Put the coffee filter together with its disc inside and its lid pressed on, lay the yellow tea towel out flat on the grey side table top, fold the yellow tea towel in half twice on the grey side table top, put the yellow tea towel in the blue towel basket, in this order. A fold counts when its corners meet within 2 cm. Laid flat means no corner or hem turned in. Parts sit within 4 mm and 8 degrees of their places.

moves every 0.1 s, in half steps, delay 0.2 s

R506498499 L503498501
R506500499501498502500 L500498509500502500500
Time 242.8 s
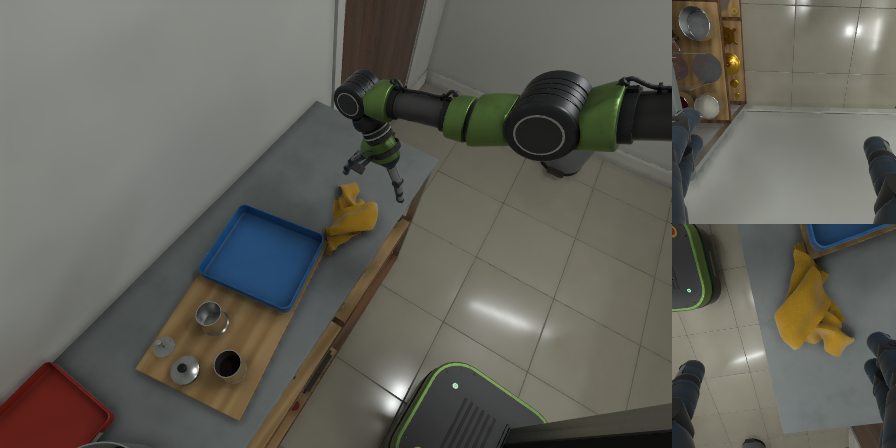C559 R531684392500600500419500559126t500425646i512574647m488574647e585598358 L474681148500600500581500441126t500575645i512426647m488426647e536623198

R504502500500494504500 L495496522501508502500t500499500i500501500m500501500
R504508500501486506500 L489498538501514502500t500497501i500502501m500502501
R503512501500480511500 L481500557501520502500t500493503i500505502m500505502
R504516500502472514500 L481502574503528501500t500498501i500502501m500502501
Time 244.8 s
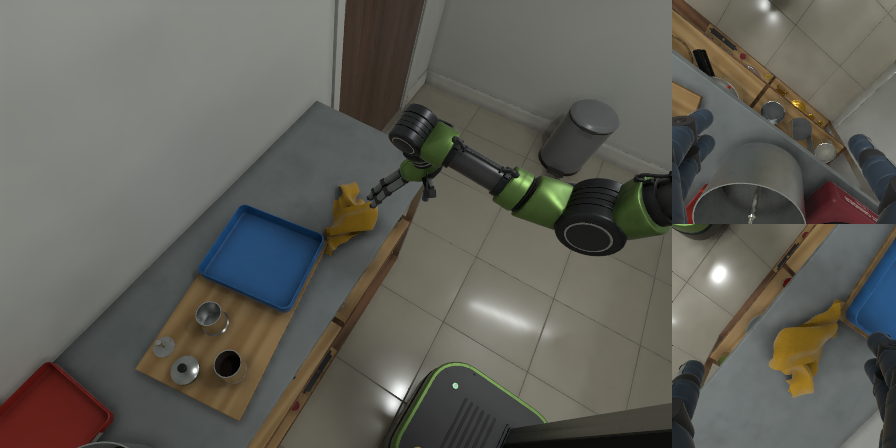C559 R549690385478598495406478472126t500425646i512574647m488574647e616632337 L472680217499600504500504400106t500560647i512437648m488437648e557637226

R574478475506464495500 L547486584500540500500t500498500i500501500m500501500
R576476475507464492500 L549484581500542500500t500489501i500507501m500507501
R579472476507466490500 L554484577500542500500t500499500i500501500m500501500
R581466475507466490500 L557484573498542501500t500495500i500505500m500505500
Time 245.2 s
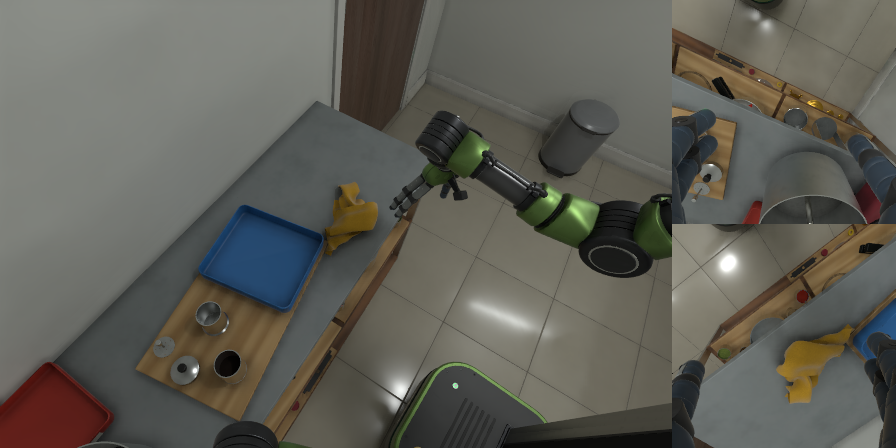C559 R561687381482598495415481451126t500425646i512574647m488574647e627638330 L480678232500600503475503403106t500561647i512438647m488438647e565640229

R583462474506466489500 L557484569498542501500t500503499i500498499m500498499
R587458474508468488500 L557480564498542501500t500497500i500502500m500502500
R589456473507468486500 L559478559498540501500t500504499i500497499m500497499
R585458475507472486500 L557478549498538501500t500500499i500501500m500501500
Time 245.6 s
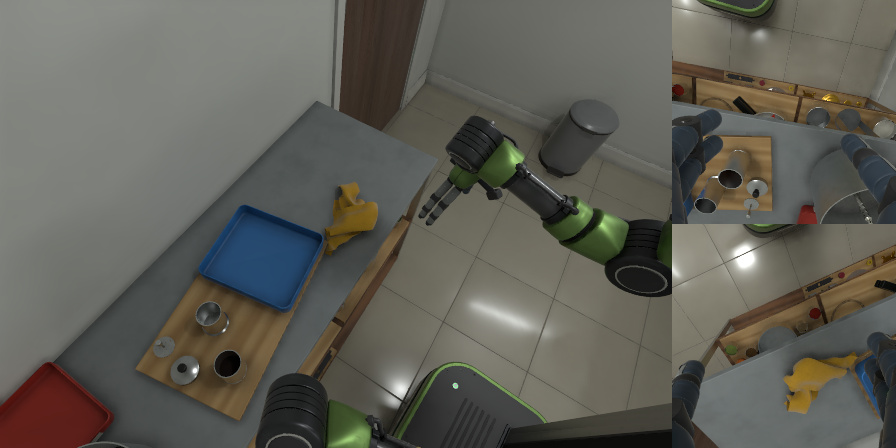C559 R574681377488599496426488434126t500425646i512574647m488574647e638641323 L489676245501600502452502412098t500556647i512442648m488442648e574641230

R577462476507476486500 L550480539499534503500t500503499i500500499m500500499
R564468480506480489500 L539484529499528503500t500499500i500501500m500501500
R550474484505486491500 L531488521500520500500t500494500i500504500m500504500
R533482490502490495500 L521492513500512500500t500501500i500500499m500500499
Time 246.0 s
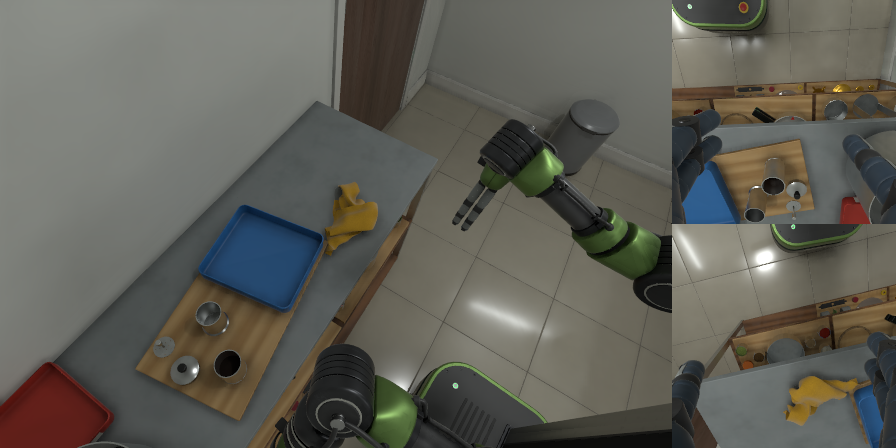C559 R589674373496600499437497422126t500425646i512574647m488574647e649642316 L498672253500600500434500425099t500558646i512442647m488442647e581642228

R518490496 L511496506
R508496499 Li500498500m500498500
Li500499500m500499500
hold
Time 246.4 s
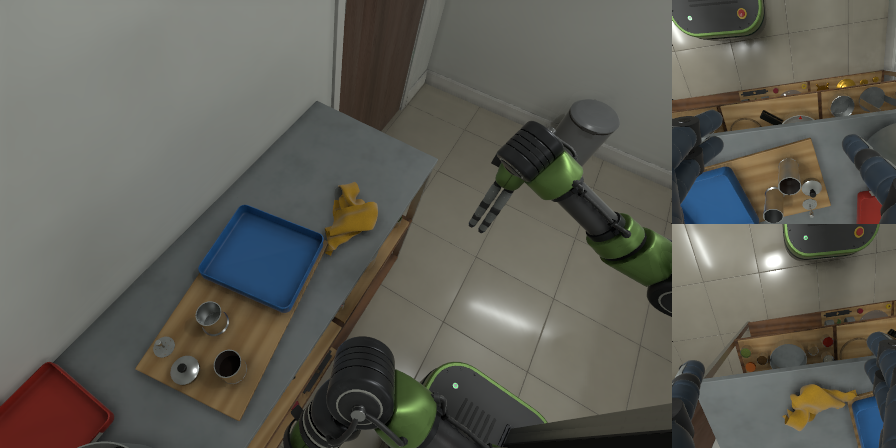C559 R594671371499600500442500419126t500425646i512574647m488574647e653642313 L501671255499600500428499430098t500558646i512443646m488443646e584642226

hold
hold
hold
L504498498
R503498497
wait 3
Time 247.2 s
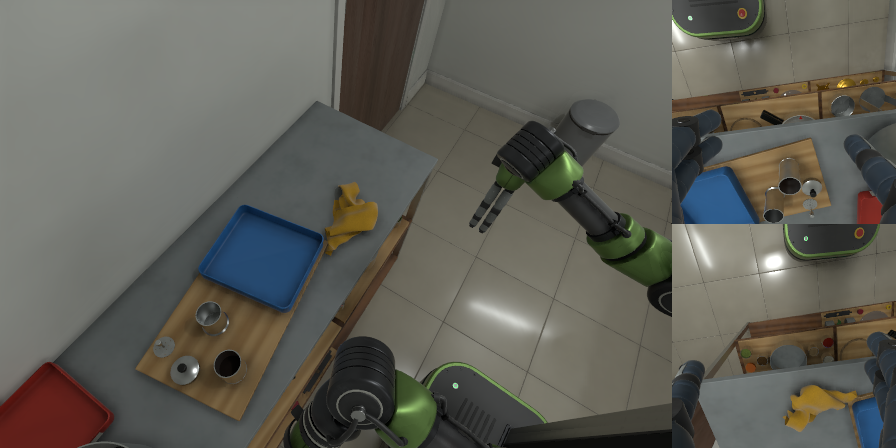C559 R594671371500600500442500419126t500425646i512574647m488574647e654642313 L501671255499600500429500430099t500559646i512442647m488442647e585642226

hold
B503500500
B511500500
B523500500
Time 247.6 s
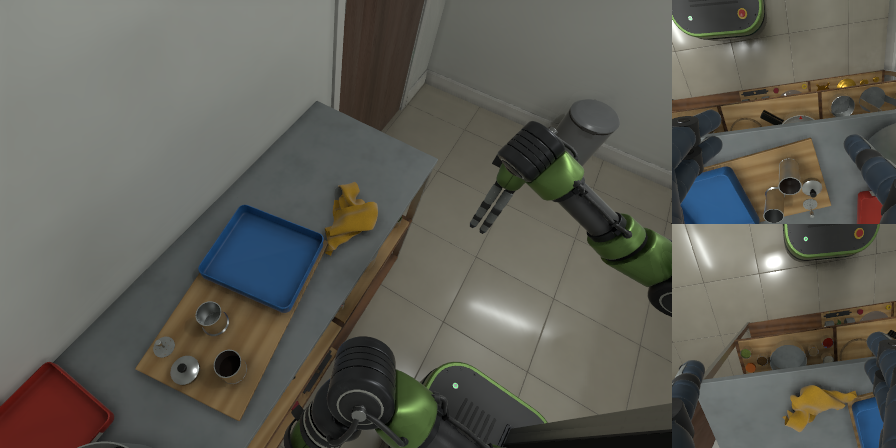C559 R594671371500600500442500419126t500425646i512574647m488574647e654642313 L501671255499600500429500430099t500559646i512442647m488442647e585642226

B534500500
B542500500
B548500500
B552500500
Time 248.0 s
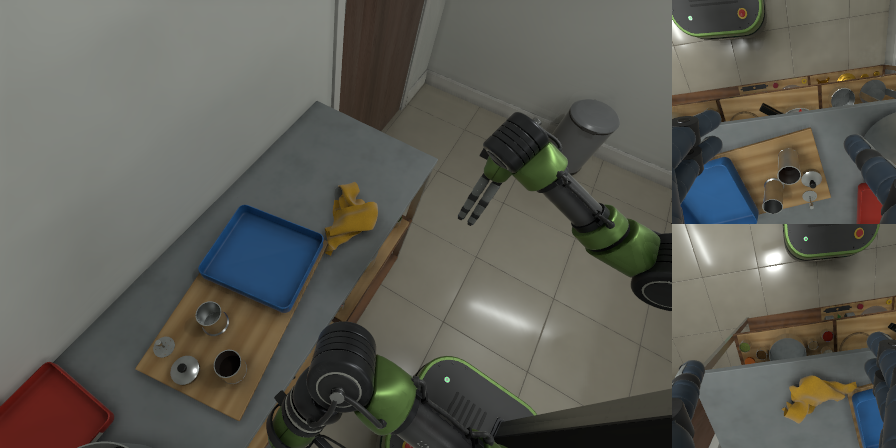C559 R586671377499600500442500419126t500425646i512574647m488574647e646642318 L493670261499600500429500430099t500559646i512442647m488442647e577642231

B554500500
B552500500
B548500500
R505498498 B541500500
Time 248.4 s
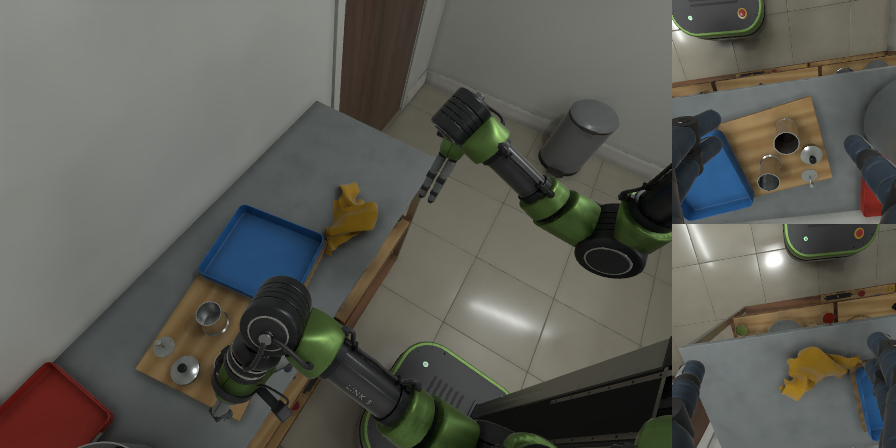C559 R566671391500600500442500419126t500425646i512574647m488574647e628642331 L473671276500600500429500430099t500559646i512442647m488442647e559642244

B533500500
B523500500
B512500500
hold
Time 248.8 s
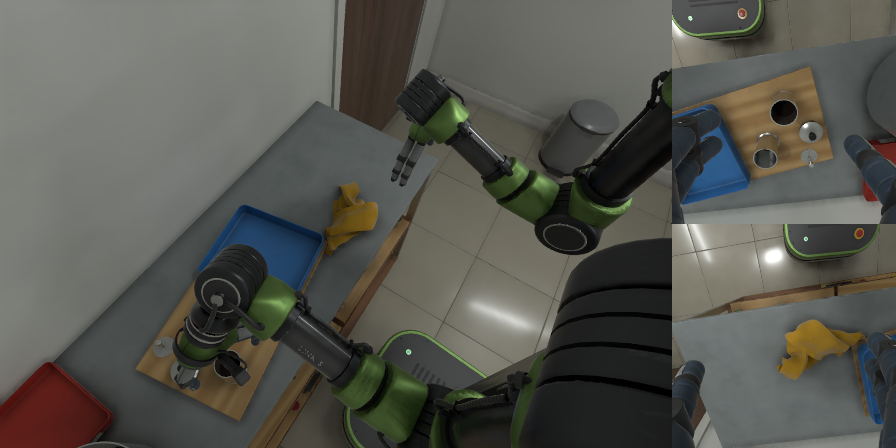C559 R553672401500600500442500419126t500425646i512574647m488574647e614642342 L460671286500600500429500430099t500559646i512442647m488442647e545642255

hold
hold
hold
hold
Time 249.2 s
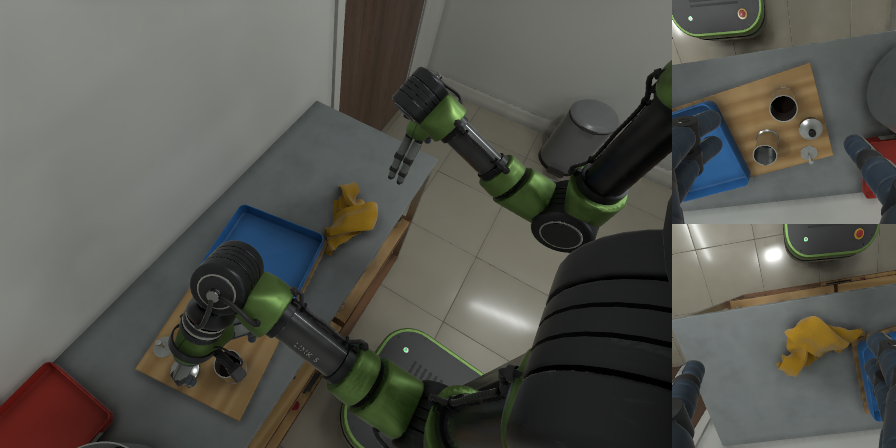C559 R553671401499600500442500419126t500425646i512574647m488574647e612642343 L459671286499600500429500430099t500559646i512442647m488442647e543642257

hold
hold
hold
hold
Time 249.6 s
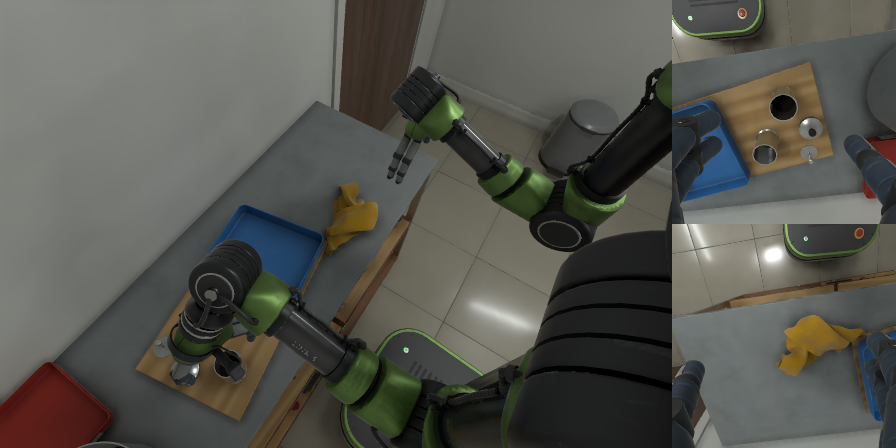C559 R551671402500600500442500419126t500425646i512574647m488574647e611642344 L458671286500600500429500430099t500559646i512442647m488442647e542642257

hold
hold
hold
R500502500 L500502500
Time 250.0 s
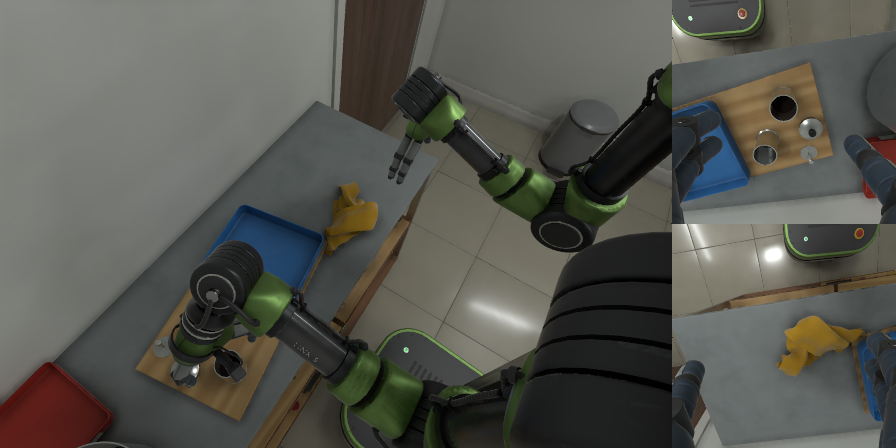C559 R552671402500600500442500419126t500425646i512574647m488574647e611642344 L459671286499600500429500430099t500559646i512442647m488442647e542642257

R502510499e500512500 L502510499e500512500
R504526498e500528500 L504526498e500528500
R504544498e500544500 L504544498e500544500
R502558499e502552499 L502558499e502552499
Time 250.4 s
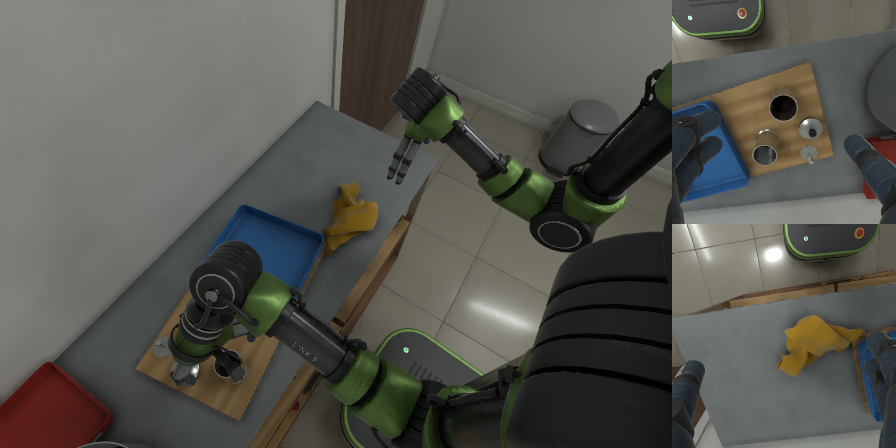C559 R552672402500600500442500419126t500425646i512574647m488574647e611643344 L459672286499600500429500430099t500559646i512442647m488442647e542643257

R502564499e502554499 L502564499e502554499
R502560499e502554499 L502558499e500554500
R502552499e500554500 L502552499e500554500
R502538499e495554502 L502538499e496554502
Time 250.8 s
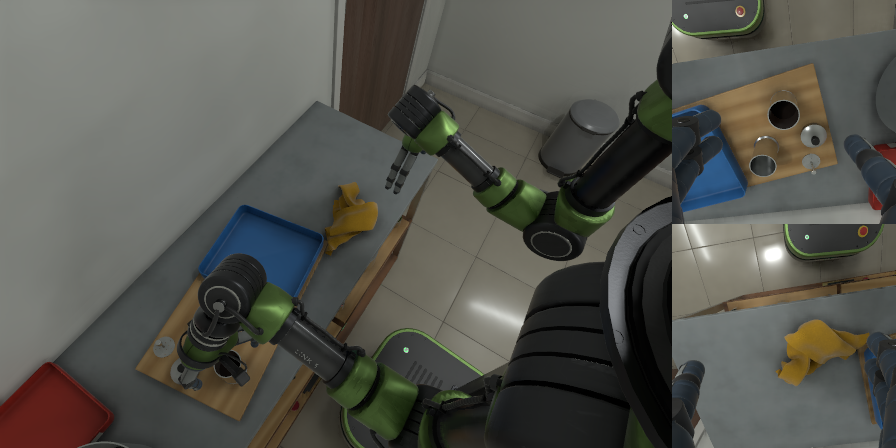C559 R552682402500600500442500419126t500425646i512574647m488574647e612651343 L459682286499600500429500430099t500559646i512442647m488442647e542651257

R502522499 L501522497
hold
hold
hold
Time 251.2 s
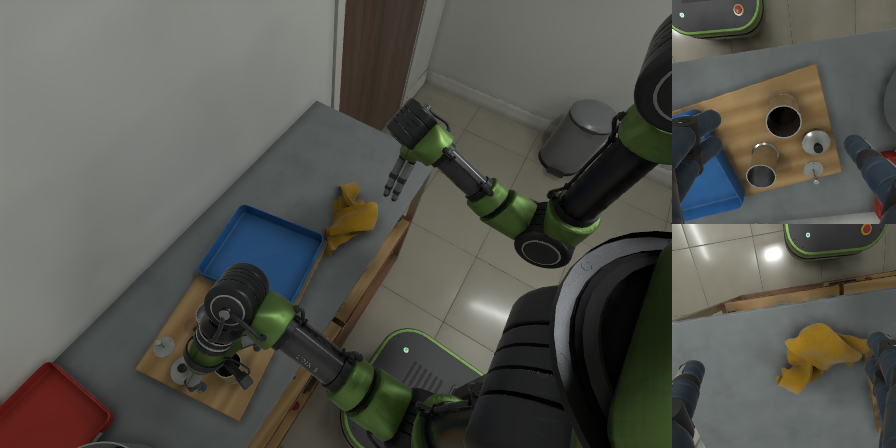C559 R552689402500600500442500419126t500425646i512574647m488574647e611659344 L459688286499600500428500430099t500559646i512442647m488442647e542659257

L500504500
L499510503
L493524508
L488536512
L483548516
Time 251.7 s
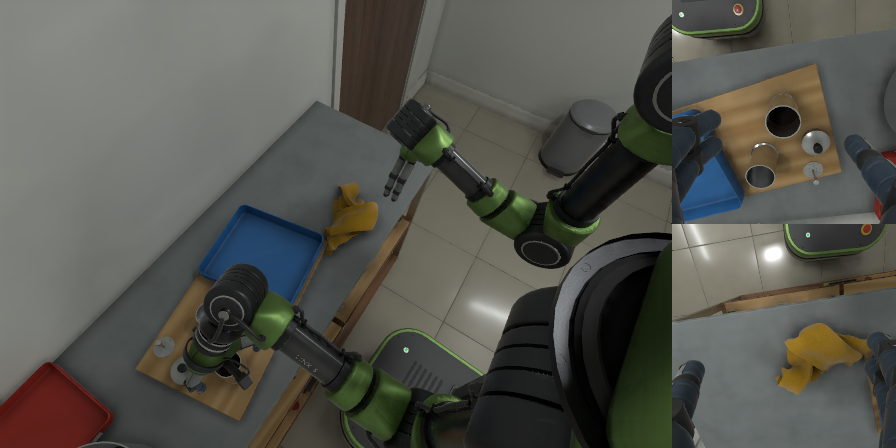C559 R552689402500600500442500419126t500425646i512574647m488574647e611660344 L459689286499600500429500430099t500559646i512442647m488442647e542660257

L484556518
L480562520
L480566520
L480564520
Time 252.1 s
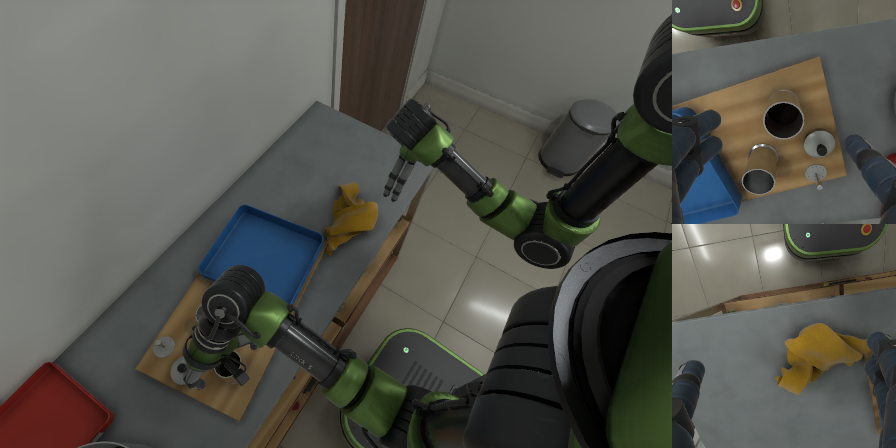C559 R552689402500600500442500419126t500425646i512574647m488574647e611660344 L456696289500600500429500430099t500559646i512442647m488442647e541660258

L483558516
L487542510501502502500
L494526505
hold
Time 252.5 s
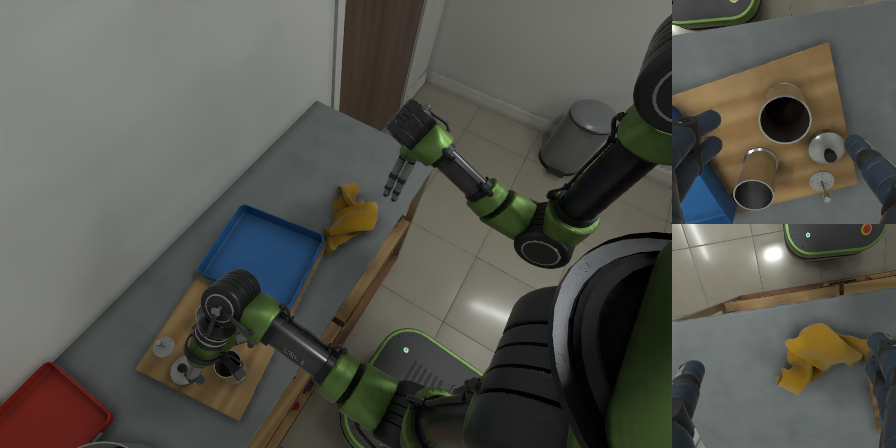C559 R552689402500600500442500419126t500425646i512574647m488574647e611660344 L452708292500600500429500430099t500559646i512442647m488442647e538659260

hold
L502500499500500500500
hold
hold
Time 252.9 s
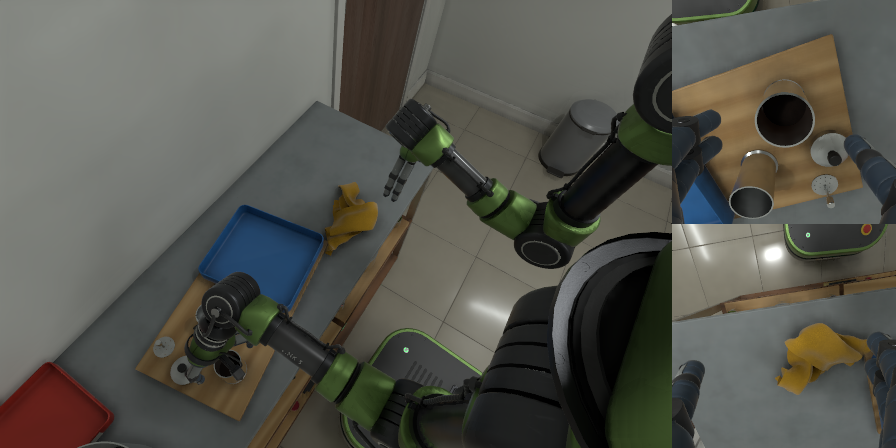C559 R552689402500600500442500419126t500425646i512574647m488574647e611660344 L451711293499600500428499431099t500559646i512442647m488442647e537659260

L500502500
L500508500t500498499i500503500m500503500
L502520499t500496500i500504500m500504500
L504534500t500498500
L504548498t500496500i500504500m500504500
L503556497t500488501i500509501m500509501
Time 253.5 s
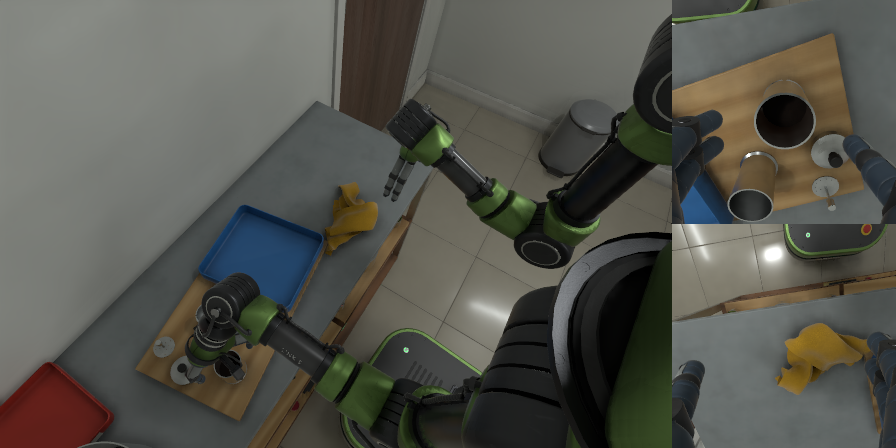C559 R552689402500600500442500419126t500425646i512574647m488574647e611660344 L451713293499600500428500431096t500557646i512444646m488444646e537659260

L503556497t500496500i500505500m500505500
L503550497t500498500i500503500m500503500
L502536499t500490499i500509500m500509500
L502522499t500500499i500499500m500499500
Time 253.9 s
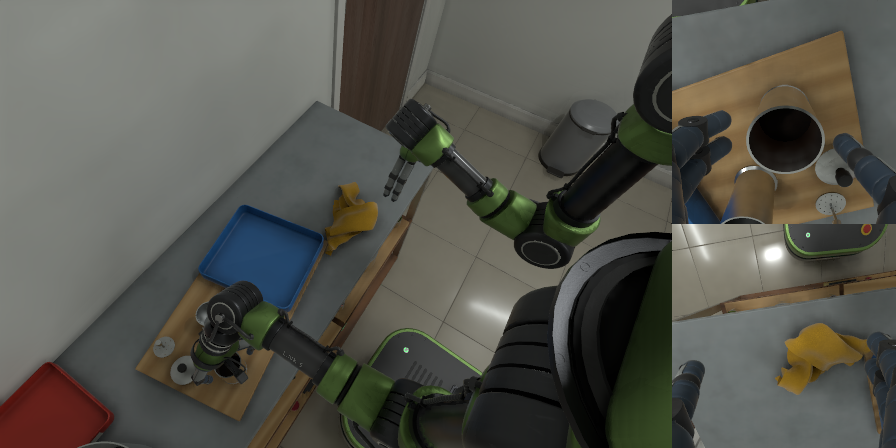C559 R552689402500600500442500419126t500425646i512574647m488574647e611660344 L451722293500600500428500431080t500548646i512451647m488451647e537659260

Li500498500m500498500
Lt500506500
L502500499
hold
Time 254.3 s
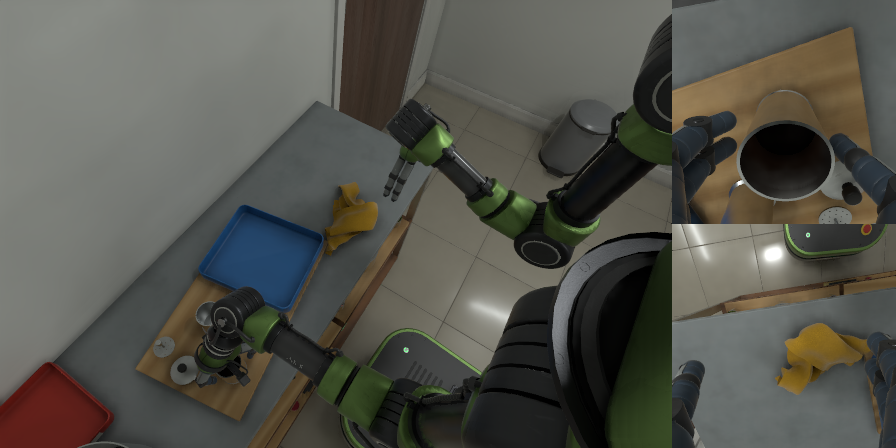C559 R552689402500600500442500419126t500425646i512574647m488574647e611660344 L451727293499600500428500431077t500547645i512453647m488453647e537659260

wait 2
Lt500495500i500505500m500505500
hold
Lt500495500
Lt500495500i500505500m500505500
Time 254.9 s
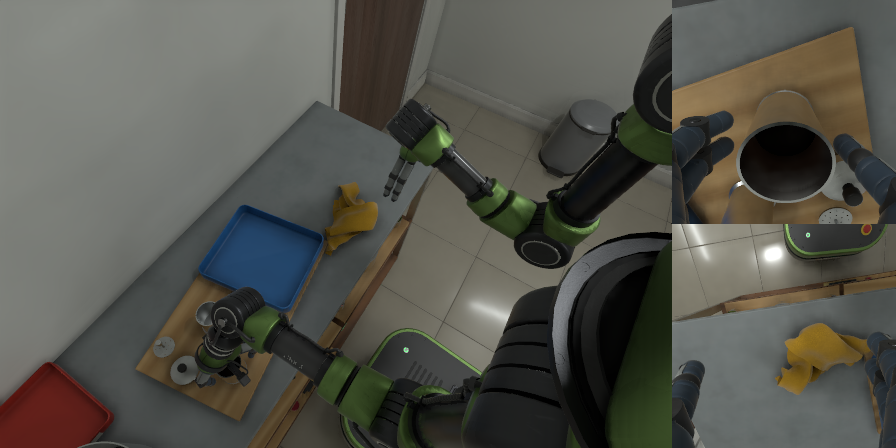C559 R552689402500600500442500419126t500425646i512574647m488574647e611660344 L451727293499600500428500431078t500548646i512453647m488453647e537659260

Lt500495500i500505500m500505500
Lt500495500i500505500m500505500
Lt500495500i500505500m500505500
Lt500495500i500505500m500505500
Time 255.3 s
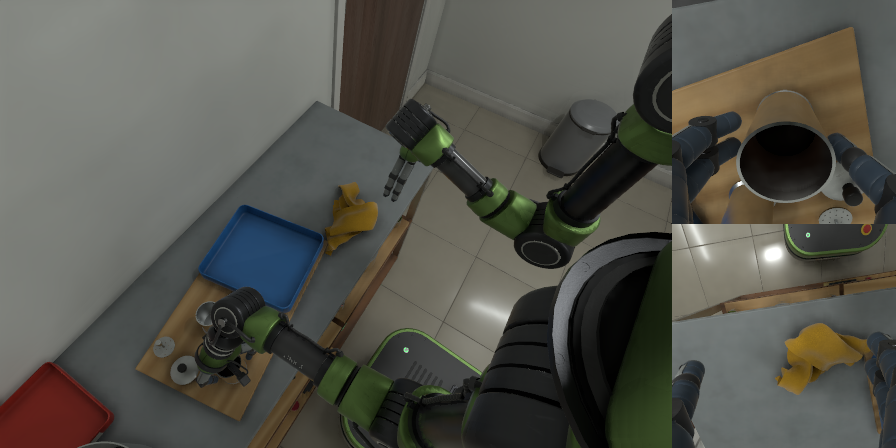C559 R552689402500600500442500419126t500425646i512574647m488574647e611660344 L451727293499600500428500431066t500542646i512459647m488459647e537659260

Lt500495500i500505500m500505500
Lt500499500i500505500m500505500
Lt500501500i500505500m500505500
Li500501500m500505500
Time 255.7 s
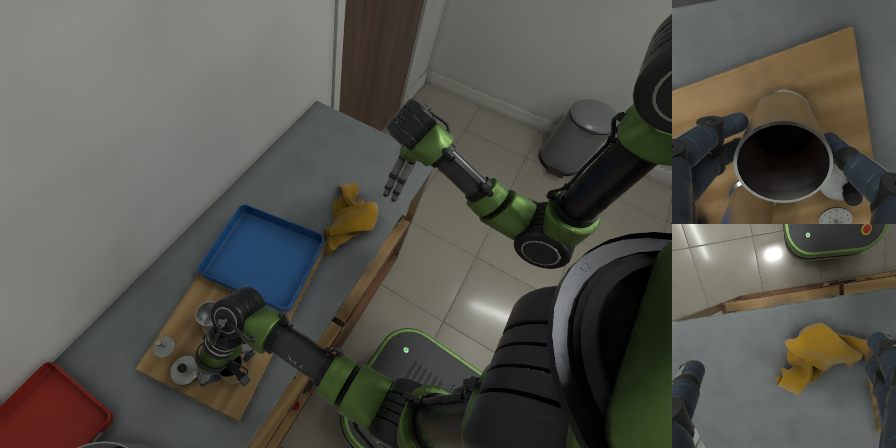C559 R552689402500600500442500419126t500425646i512574647m488574647e611660344 L451727293499600500428500431056t500537646i512464647m488464647e537659260

Li500499500m500505500
Lt500495499i500504499m500503499
Lt500484497i500512498m500510498
Lt500474493i500520495m500518495
Lt500472492i500521495m500521494
Lt500472492i500523494m500523494
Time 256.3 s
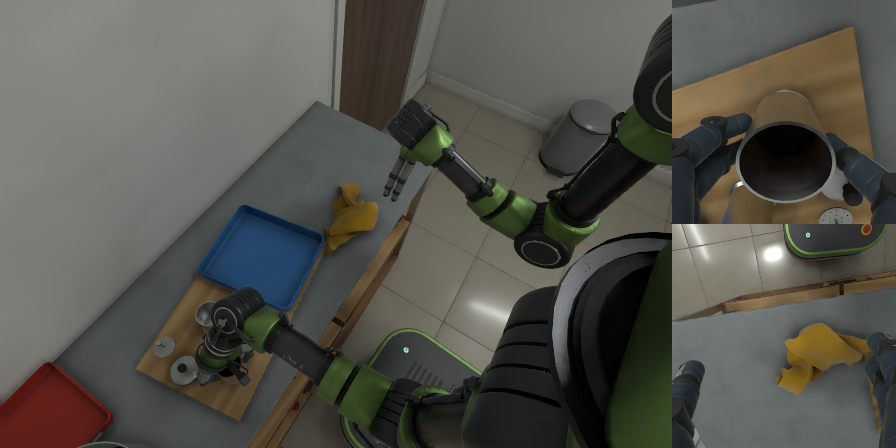C559 R552689402500600500442500419126t500425646i512574647m488574647e611660344 L451727293499600500428500431052t500536645i512467646m488468647e537659260

Lt500473492
L502494499
L502484499
L500460500
L499436503
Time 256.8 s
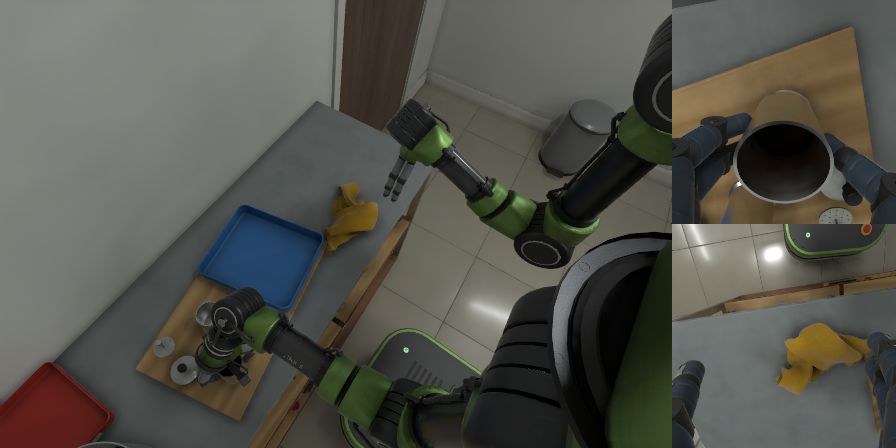C559 R552689402500600500442500419126t500425646i512574647m488574647e611660344 L451726293499600500428500431050t500535645i512467646m488468647e537659260

L495416509
L492410517
L483414530
L474424545
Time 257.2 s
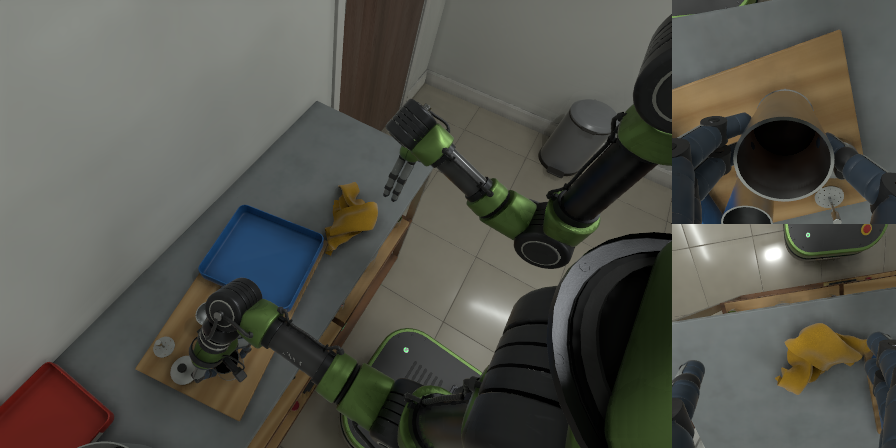C559 R552689402500600500442500419126t500425646i512574647m488574647e611660344 L451716294499600500428499431050t500535644i512467646m488469646e537659260

L467444559
L464462571
L458478578
L457490581
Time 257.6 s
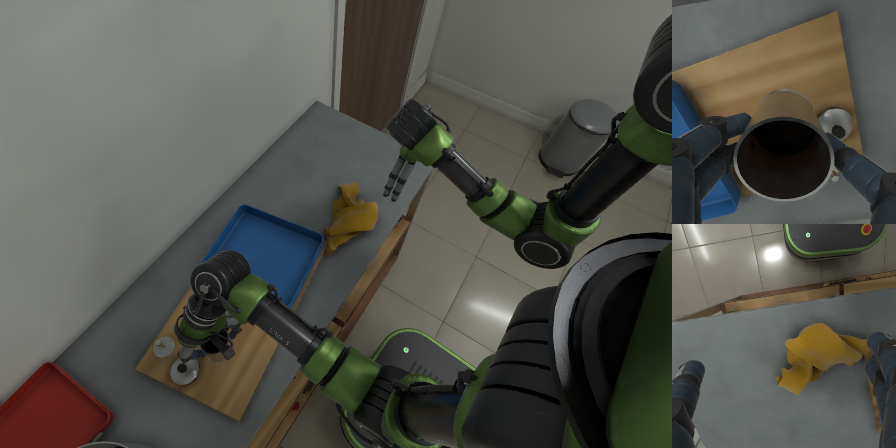C559 R552689402500600500442500419126t500425646i512574647m488574647e611660344 L446704302499600500428499431050t500535644i512467646m488469646e531658265

L457502576
L464512567
L474514549
L484510529
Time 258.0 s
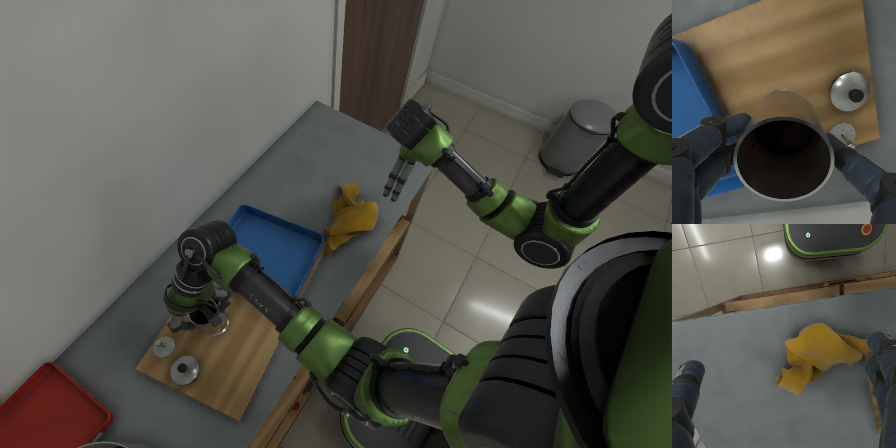C559 R552689402500600500442500419126t500425646i512574647m488574647e611660344 L439703315500600500428499431050t500535644i512467646m488469646e521655274

L494506511
L499502503
R501498497
hold
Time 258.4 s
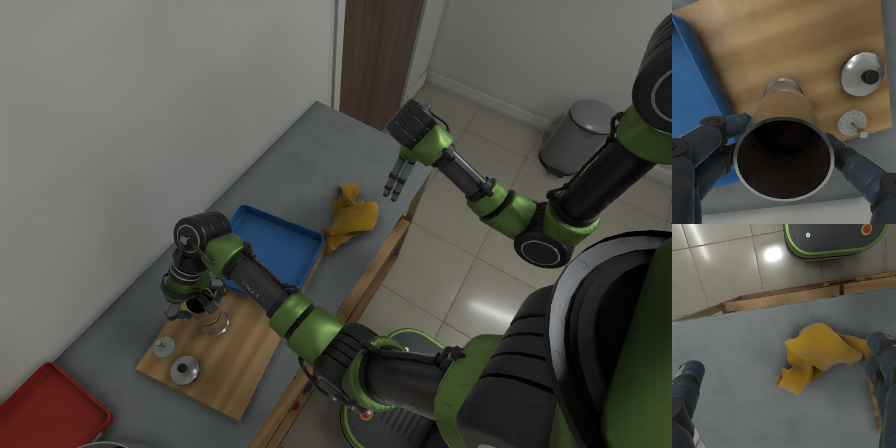C559 R552689402500600500442500419126t500425646i512574647m488574647e611660344 L436705320500600500428499431050t500535644i512467646m488469646e516652279

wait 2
L500500500
L498502501501500497500
L496506502
L496508502500500496500
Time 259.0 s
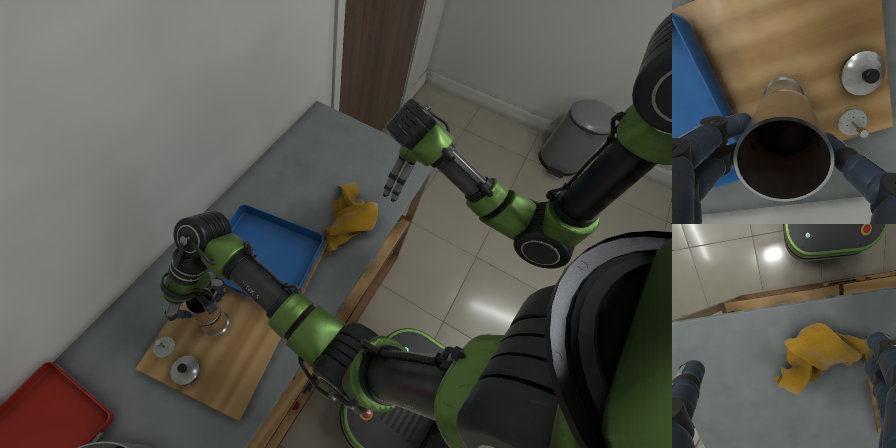C559 R552689402500600500442500419126t500425646i512574647m488574647e611660344 L436705321499600500428500431050t500535644i512467646m488469646e516652279

L497508503500500496500
L499506503
hold
hold
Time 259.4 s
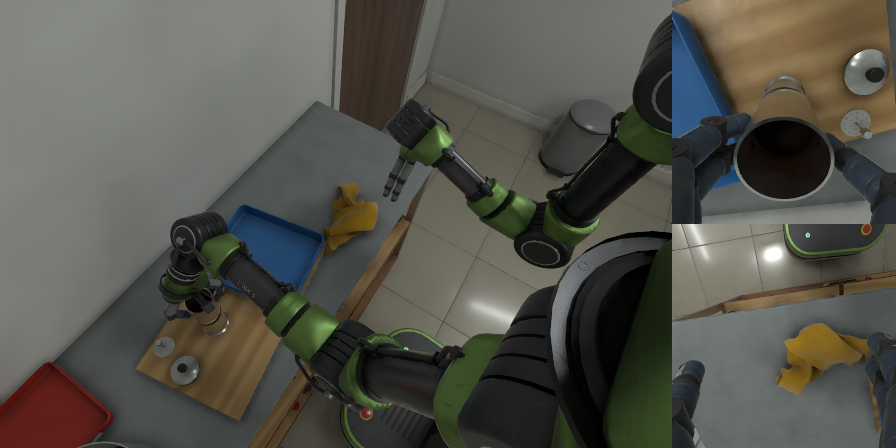C559 R552689402500600500442500419126t500425646i512574647m488574647e611660344 L435707321502600500428501431050t500535644i512467646m488469646e514652280

hold
hold
L502500499
L501504497
L501506497
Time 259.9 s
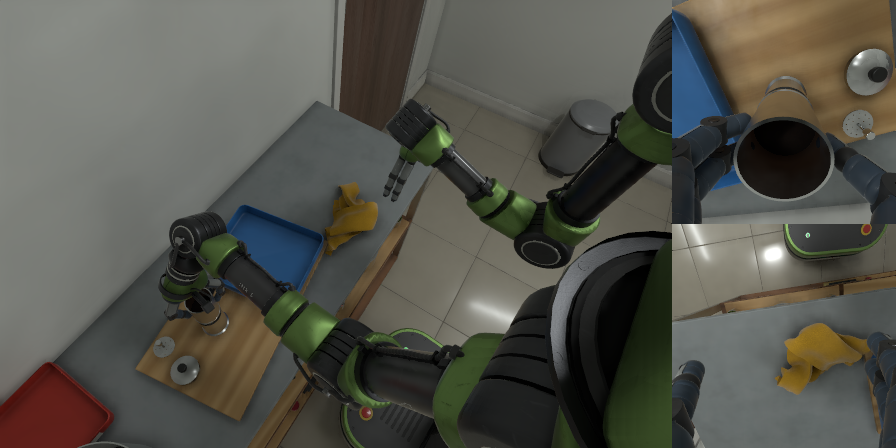C559 R552689402500600500442500419126t500425646i512574647m488574647e611660344 L435708322502600500428502431050t500535644i512467646m488469646e514651280

L501508497
L501508497
L502508499
L502508499
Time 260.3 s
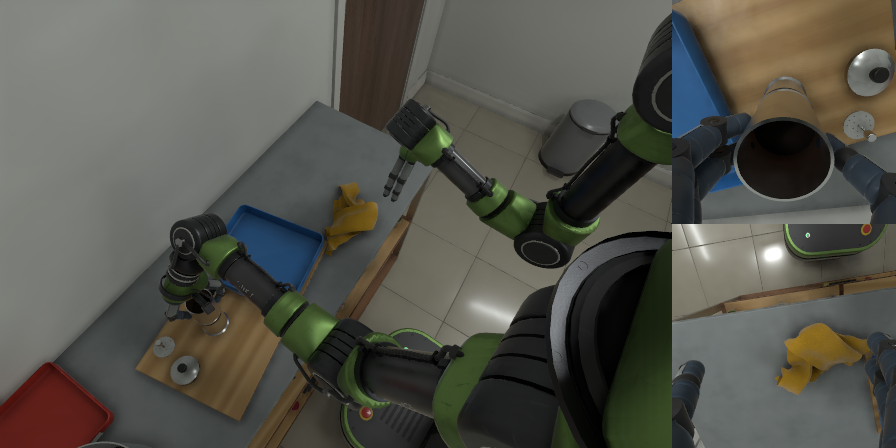C559 R552689402500600500442500419126t500425646i512574647m488574647e611660344 L435709321502600500428502431050t500535644i512467646m488469646e514651280

L502508499500500500500
L504508498
L504506498
L503506497t500474493i500524493
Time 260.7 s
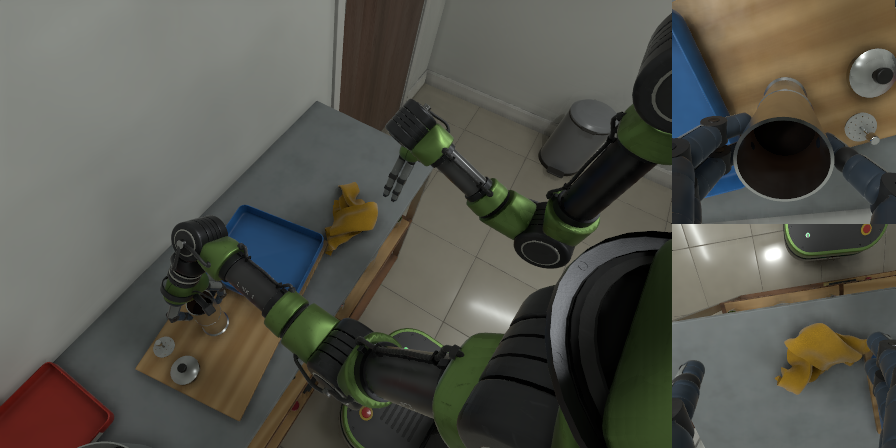C559 R552689402500600500442500419126t500425646i512574647m488574647e611660344 L435711321502600500428502431050t500535644i512467646m488469646e514651280

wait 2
L504508498
L504512498
L504514498
L503516497
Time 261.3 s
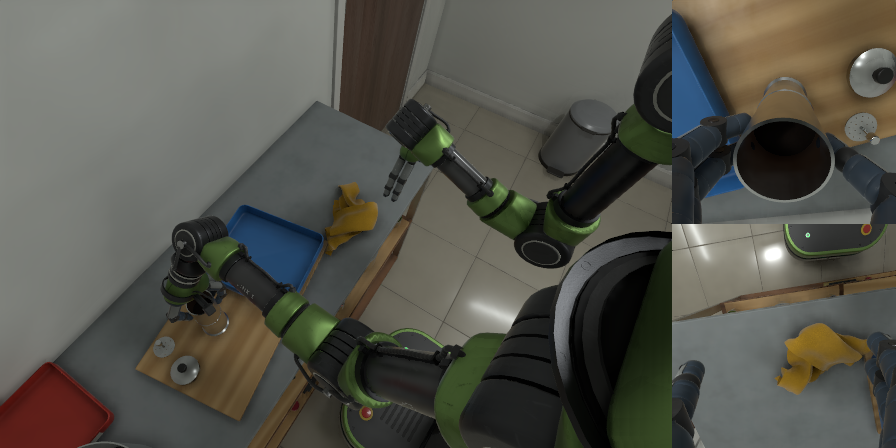C559 R552689402500600500442500419126t500425646i512574647m488574647e611660344 L435711321502600500428502431050t500535644i512467646m488469646e514651280

hold
hold
L503512497
L503508497
L501504497
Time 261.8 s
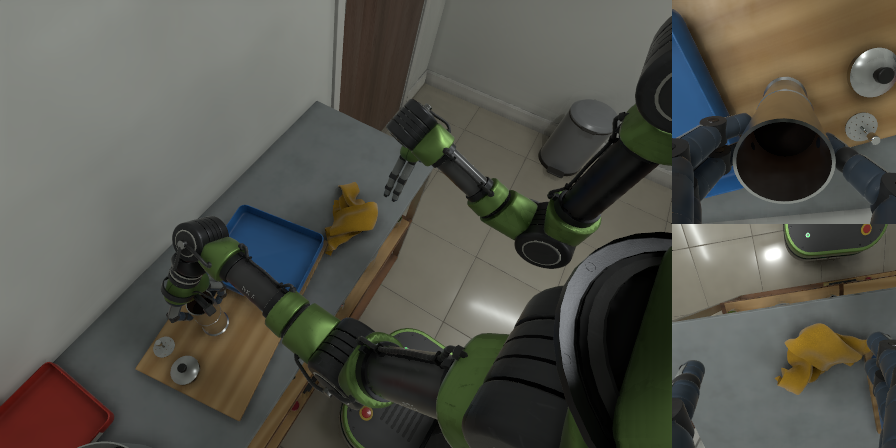C559 R552689402499600500442500419126t500425646i512574647m488574647e611660344 L435711321502600500428502431050t500535644i512467646m488469646e513651280

L502500499
L501496497
L503494497
L503494497
hold
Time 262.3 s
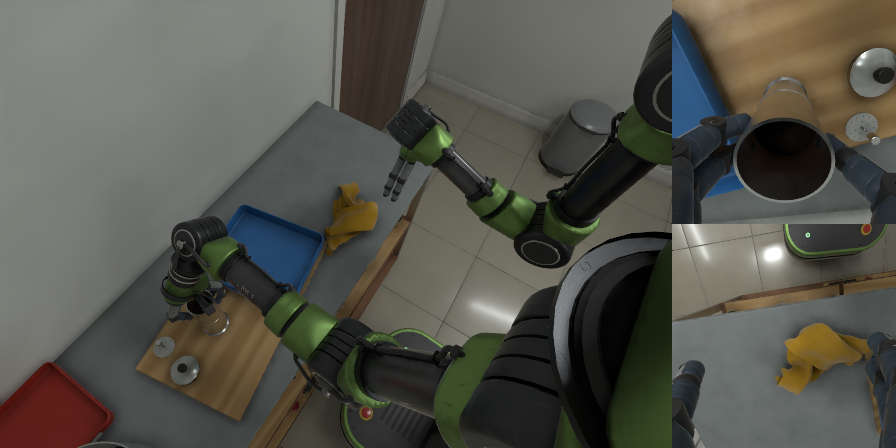C559 R552689402500600500442500419126t500425646i512574647m488574647e611660344 L435711322503600500428502431050t500535644i512467646m488469646e513651280

hold
hold
hold
L500500500
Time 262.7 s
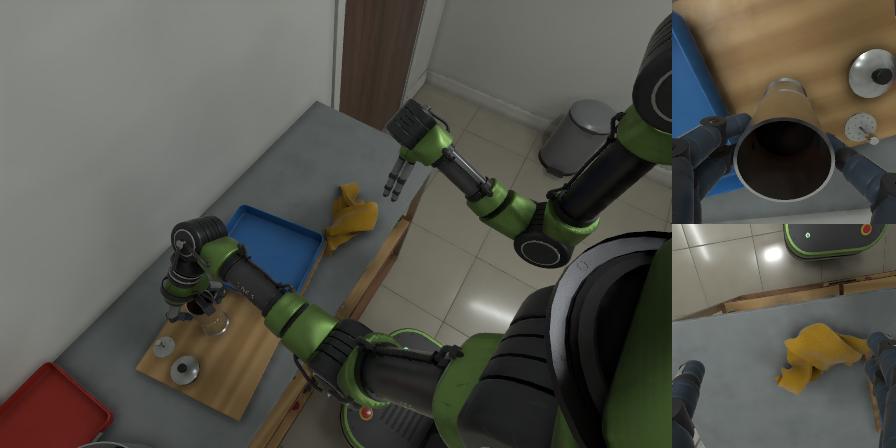C559 R552689402500600500442500419126t500425646i512574647m488574647e611660344 L435710321503600500428502431050t500535645i512467646m488469646e514651280

L500504500
L502506499
L502508499
hold
hold
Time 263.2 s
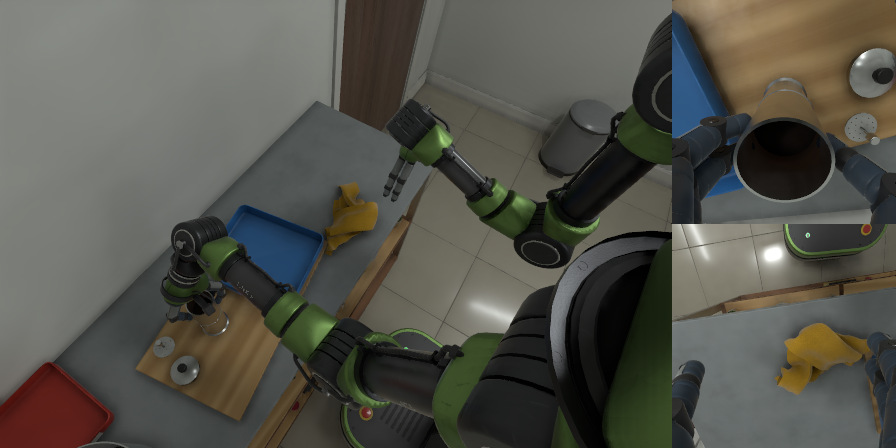C559 R552689402500600500442500419126t500425646i512574647m488574647e611660344 L435711321503600500428502431050t500535645i512467646m488469646e514651280

hold
Lt500478495i500519496m500516496
Lt500483499i500515499m500512499
L504506498t500501505i500495505m500495504
Lt500523505i500475504m500473504
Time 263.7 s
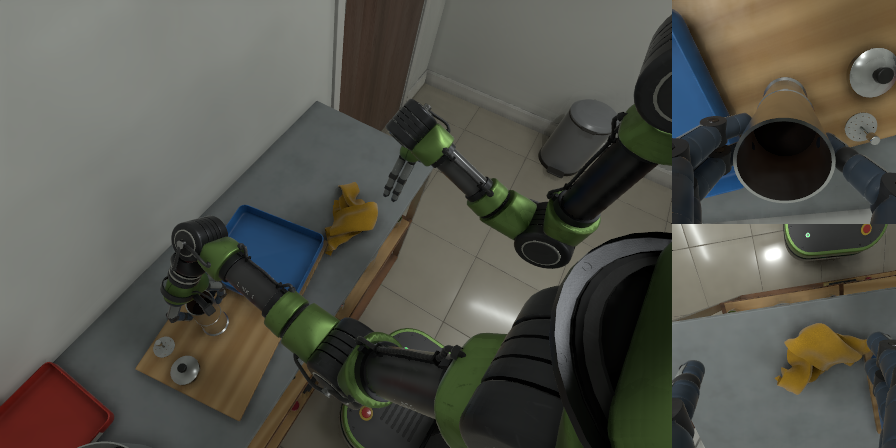C559 R552689402500600500442500419126t500425646i512574647m488574647e611660344 L435711321502600500428502431050t500535645i512467646m488469646e513651280

L504508498t500535500i500468501m500465501
Lt500532497i500467496m500465496
hold
Lt500510497i500489497
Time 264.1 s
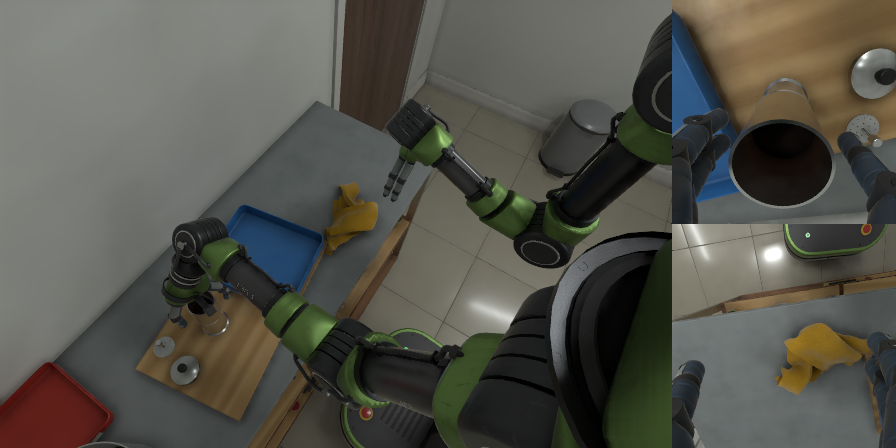C559 R552689402500600500442500419126t500425646i512574647m488574647e611660344 L435712321503600500428502431102t500561649i512441650m488442650e514651280

Lm500496499
Lt500503499
L502492499
L502482499
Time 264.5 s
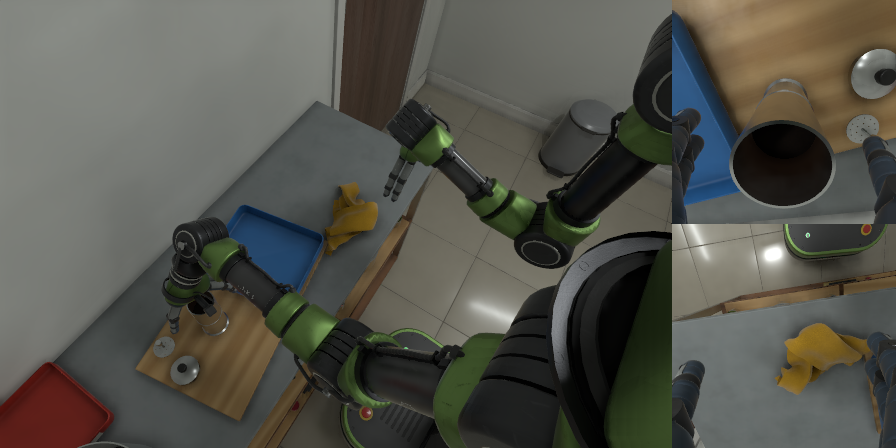C559 R552689402500600500442500419126t500425646i512574647m488574647e611660344 L435712321503600500428502431126t500575645i512426647m488426646e514651280

L502458499499500503500
L499438498500500504500t500496500i500505500m500504500
L486428493t500495500m500505500
L470434483500500504500t500491500i500508500m500508500
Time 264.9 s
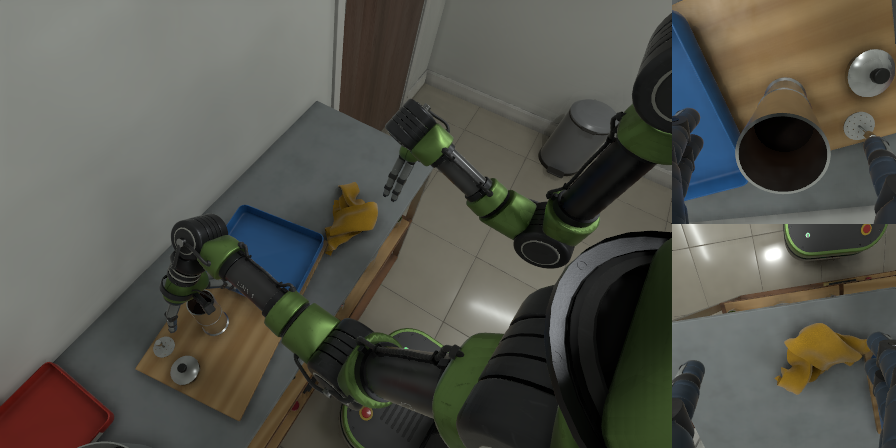C559 R552689402500600500442500419126t500425646i512574647m488574647e611660344 L435708321502600500428501431126t500575645i512426646m488426647e514651280

L447456469t500488500i500512500m500511500
L428478458t500488500i500512500m500511500
L418498449t500489500i500511500m500511500
L414514444t500489500i500511500m500511500
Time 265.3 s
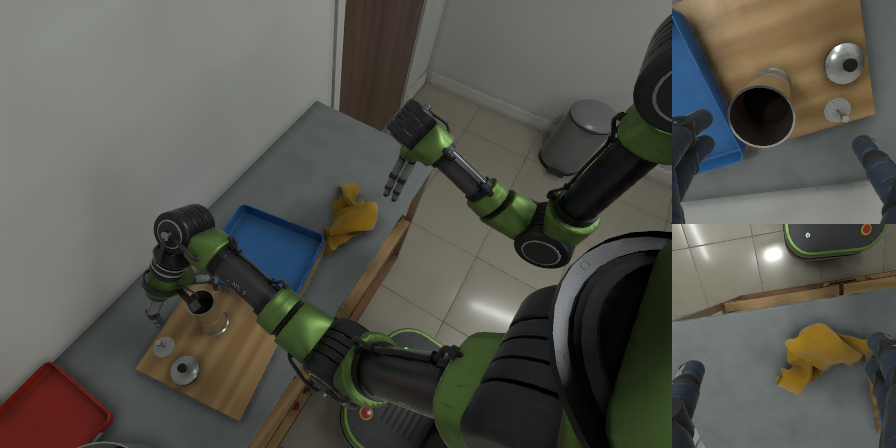C559 R552689402500600500442500419126t500425646i512574647m488574647e611660344 L429698318499600500428499431108t500563646i512438647m488438647e512651280

L418534449t500489500i500511500m500511500
L428554456t500489500i500511500m500511500
L447572465t500489500i500511500m500511500
L465584472t500489500i500512500m500511500
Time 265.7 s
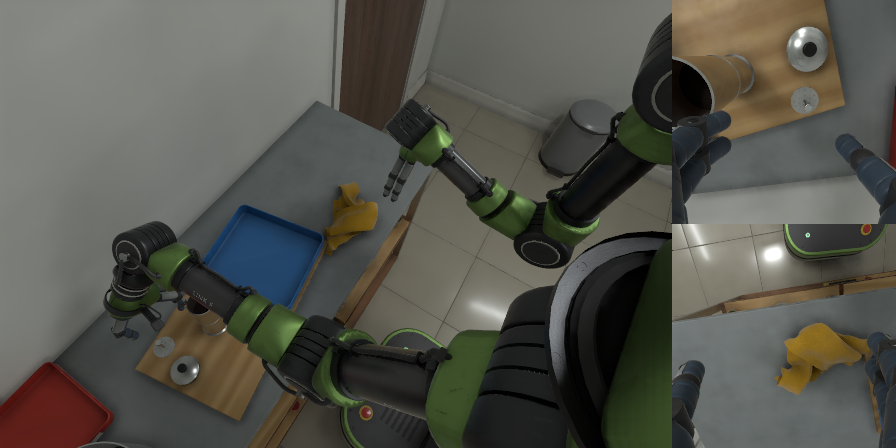C559 R552689402500600500442500419126t500425646i512574647m488574647e611660344 L414701310500600500428500431081t500549646i512451647m488451647e503647280

L482588484t500489500i500512500m500512500
L494584492t500488500i500512500m500512500
L501564497t500488500i500512500m500512500
L504540498t500496499i500504499m500503499
